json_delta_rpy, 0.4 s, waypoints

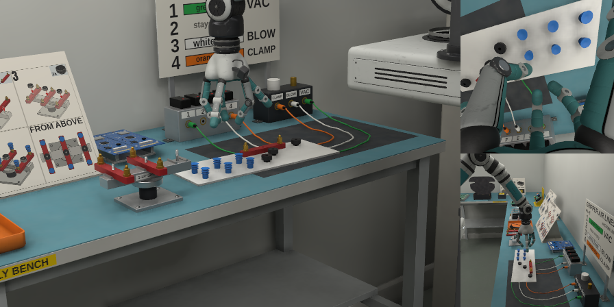R 542 167 995, -1 0 -100, 97 24 -1, 34, tips 0 -25 146, 112 -37 129, 15 20 146, -15 20 146, -113 -37 129. Camera -722 1301 1399, 71 -64 -28, -67 -74 -3

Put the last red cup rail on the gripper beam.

{"arm": {"position": {"x": 18.3, "y": -94.5, "z": -39.0}, "rotation": {"roll": 0.2, "pitch": -0.5, "yaw": -20.5}, "thumb": {"thumb_x": 0.0, "thumb_y": 0.2, "thumb_z": -0.1}, "index": {"index_x": 0.0, "index_y": -0.1, "index_z": 0.0}, "middle": {"middle_x": 0.7, "middle_y": -0.6, "middle_z": 0.4}, "ring": {"ring_x": -0.3, "ring_y": 0.9, "ring_z": 0.1}, "little": {"little_x": 0.0, "little_y": 0.0, "little_z": 0.2}}}
